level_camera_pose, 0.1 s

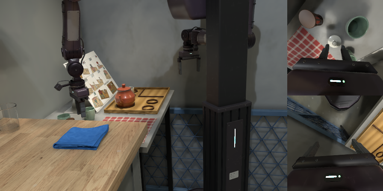R 244 384 1656, 0 100 0, -93 0 -37, 110. L -315 447 1223, 0 100 1, -55 0 83, 39. Base. Camera 515, -2 30 95, 100 7 0
R561596664500600500407500463110 L421612556500600501445500583039 B500500500

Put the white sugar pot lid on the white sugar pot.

L421613556
